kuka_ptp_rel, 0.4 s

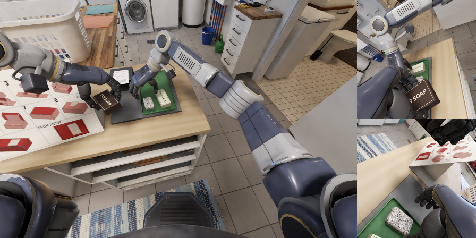R joints -9 82 -61 39 93 -80 -71, 551 147 997, 14 6 -99, -38 93 0, 69, tips 15 5 124, 21 89 125, 4 89 125, -13 89 121, -27 91 108. L joints 76 90 -59 112 108 -82 -7, 398 227 1112, 0 0 -100, -67 74 0, 47, tips 15 -16 124, 21 -78 126, 4 -78 125, -12 -78 121, -28 -90 109. Torso joints 568. Base. Head 0 54. Camera 107 2 1422, 58 0 -81, 0 -100 0

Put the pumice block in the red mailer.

R: PTP_REL {A1 0.60, A2 -4.32, A3 -2.55, A4 0.57, A5 -0.43, A6 4.92, A7 -0.89}
R: GRIP(69.0)
L: PTP_REL {A1 0.01, A2 -0.15, A3 -0.19, A4 0.20, A5 -0.20, A6 0.17, A7 0.07}
L: GRIP(32.6)
SET_torso({t1 1.7})
